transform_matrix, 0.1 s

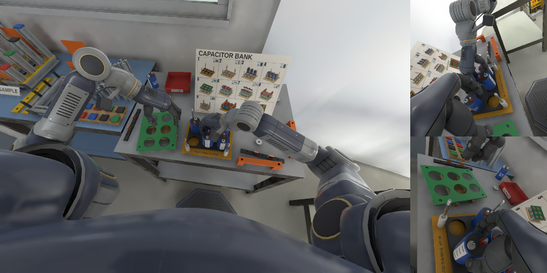R 381 35 105, -11 8 -99, 65 76 -1, 43, tips 15 17 124, 24 75 125, 6 74 125, -10 43 56, -22 42 51. L 351 188 216, -12 -3 -99, -27 96 0, 57, tips 15 -10 124, 24 -83 125, 6 -83 125, -10 -40 66, -21 -39 60. Base. Head 8 62. Camera 97 10 621, 47 6 -88, 14 -99 0
right matrix: -0.755 0.646 -0.109 0.381 0.641 0.763 0.083 0.035 0.137 -0.008 -0.991 0.105; gripper: 0.043; thumb: 0.015 0.017 0.124; index: 0.024 0.075 0.125; middle: 0.006 0.074 0.125; ring: -0.010 0.043 0.056; little: -0.022 0.042 0.051
left matrix: -0.956 -0.269 -0.120 0.351 -0.267 0.963 -0.031 0.188 0.124 0.002 -0.992 0.216; gripper: 0.057; thumb: 0.015 -0.010 0.124; index: 0.024 -0.083 0.125; middle: 0.006 -0.083 0.125; ring: -0.010 -0.040 0.066; little: -0.021 -0.039 0.060
base: 0.000 0.000 0.000
head: 0.137 1.078

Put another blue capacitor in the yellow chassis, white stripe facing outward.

right matrix: -0.760 0.640 -0.113 0.383 0.634 0.768 0.089 0.034 0.144 -0.003 -0.990 0.101; gripper: 0.028; thumb: 0.016 0.038 0.120; index: 0.023 0.065 0.123; middle: 0.006 0.064 0.122; ring: -0.011 0.043 0.055
left matrix: -0.956 -0.269 -0.120 0.351 -0.267 0.963 -0.031 0.188 0.124 0.003 -0.992 0.216; gripper: 0.058; thumb: 0.015 -0.011 0.124; ring: -0.010 -0.040 0.065; little: -0.022 -0.039 0.060
head: 0.139 1.078
